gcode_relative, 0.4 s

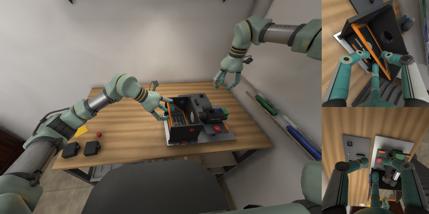R 570 -372 990, 0 0 -100, -94 34 0, 40, tips 0 -28 147, 24 14 147, -24 14 147. L 471 -81 925, 1 -71 -71, 1 -71 71, 31, tips 0 24 146, 20 -12 147, -20 -12 147. Base. Head -6 46. Camera 107 -10 1342, 69 -7 -72, -10 -100 0

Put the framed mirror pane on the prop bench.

T1 G91 G1 X0.0 Y0.0 Z0.0 A0.0 B0.0 C0.0 S40.1
T2 G91 G1 X0.2 Y-1.7 Z-1.2 A0.0 B0.0 C0.0 S31.9
